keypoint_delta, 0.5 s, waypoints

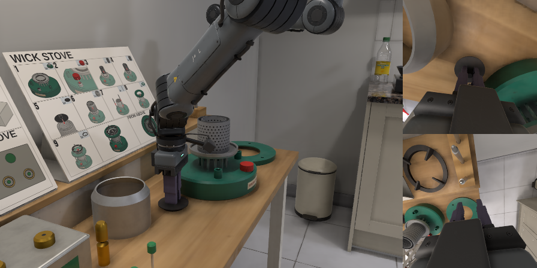R 34 141 1276, -12 99 6, 44 0 90, 32. L -69 374 763, 0 100 -1, 27 1 96, 14. Base. Camera 400, 0 27 96, 100 0 0

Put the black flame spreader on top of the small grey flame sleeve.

L504449505496500486504501514 B500500500
